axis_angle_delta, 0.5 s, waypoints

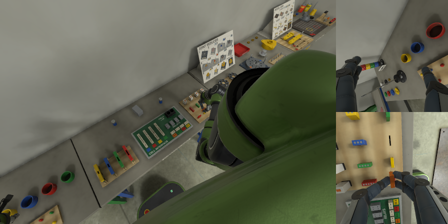R 387 -583 89, -7 -1 -100, -100 -1 7, 2, tips 0 -10 144, 12 10 146, -12 10 146. L 473 511 248, 63 47 -62, -50 -37 -78, 126, tips 0 75 145, 12 -74 147, -12 -74 147. Base. Head -37 57. Camera 88 -43 927, 43 -33 -84, -60 -80 0

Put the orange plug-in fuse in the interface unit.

right position: 0.9 21.8 0.0; rotation: -0.08 1.00 0.01 2.4; gripper: 0.0; thumb: 0.0 2.5 -1.5; index: 0.0 -2.1 -1.1; middle: 0.0 -2.1 -1.1
left position: 0.0 0.0 0.0
head: 0.1 0.0
